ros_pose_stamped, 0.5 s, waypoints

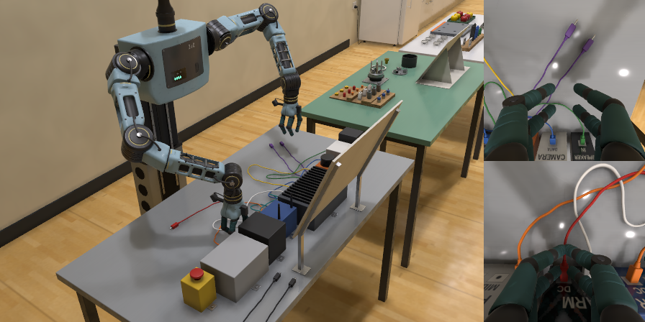R 477 -210 49, -2 0 -100, -4 100 0, 0, tips 18 -3 130, 19 6 131, -19 10 130, -19 -12 130. L 299 419 120, 0 0 -100, -1 100 0, 25, tips 19 21 131, 19 -21 131, -19 -21 131, -19 21 131. Base. Camera 1325 -1191 1051, -55 68 -49, 79 61 -6
right_pose: {position: {x: 0.4773, y: -0.2100, z: 0.0487}, orientation: {x: 0.020, y: -1.000, z: 0.001, w: 0.010}}
right_gripper: {position: 0.0000}
right_thumb: {thumb_x: 0.0184, thumb_y: -0.0034, thumb_z: 0.1303}
right_index: {index_x: 0.0186, index_y: 0.0056, index_z: 0.1314}
right_middle: {middle_x: -0.0186, middle_y: 0.0105, middle_z: 0.1304}
right_ring: {ring_x: -0.0186, ring_y: -0.0116, ring_z: 0.1299}
left_pose: {position: {x: 0.2994, y: 0.4186, z: 0.1204}, orientation: {x: 0.004, y: -1.000, z: 0.000, w: 0.001}}
left_gripper: {position: 0.0252}
left_thumb: {thumb_x: 0.0187, thumb_y: 0.0206, thumb_z: 0.1311}
left_index: {index_x: 0.0186, index_y: -0.0208, index_z: 0.1310}
left_middle: {middle_x: -0.0186, middle_y: -0.0208, middle_z: 0.1310}
left_ring: {ring_x: -0.0186, ring_y: 0.0210, ring_z: 0.1313}
base: {forward: 0.0000, left: 0.0000, turn_left: 0.000}

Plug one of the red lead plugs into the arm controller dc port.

right_pose: {position: {x: 0.4778, y: -0.2100, z: 0.0483}, orientation: {x: 0.020, y: -1.000, z: 0.001, w: 0.011}}
right_gripper: {position: 0.0202}
right_thumb: {thumb_x: 0.0184, thumb_y: -0.0198, thumb_z: 0.1309}
right_index: {index_x: 0.0186, index_y: 0.0202, index_z: 0.1309}
right_middle: {middle_x: -0.0186, middle_y: 0.0196, middle_z: 0.1309}
right_ring: {ring_x: -0.0186, ring_y: -0.0196, ring_z: 0.1310}
left_pose: {position: {x: 0.2989, y: 0.4186, z: 0.1209}, orientation: {x: 0.004, y: -1.000, z: 0.000, w: 0.000}}
left_thumb: {thumb_x: 0.0189, thumb_y: 0.0208, thumb_z: 0.1311}
left_index: {index_x: 0.0186, index_y: -0.0214, index_z: 0.1310}
left_middle: {middle_x: -0.0186, middle_y: -0.0209, middle_z: 0.1309}
left_ring: {ring_x: -0.0186, ring_y: 0.0213, ring_z: 0.1312}
base: {forward: -0.0003, left: 0.0002, turn_left: 0.000}
